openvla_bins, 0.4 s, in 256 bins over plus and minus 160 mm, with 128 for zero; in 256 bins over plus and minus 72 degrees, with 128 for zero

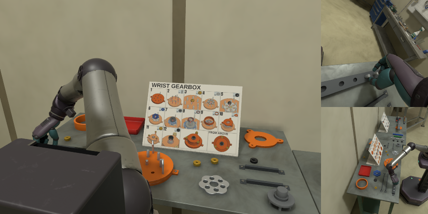R -435 173 975, 1 93 36, -81 22 -54, 10, tips 15 29 124, 15 65 125, 6 43 74, -10 40 66, -22 40 60. Base. Camera 586, -1 -93 -36

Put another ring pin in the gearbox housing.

129 138 131 129 128 128 29 128 128 128 128 128 128 128 128 128 128 128 128 128 128 128 128 128 128
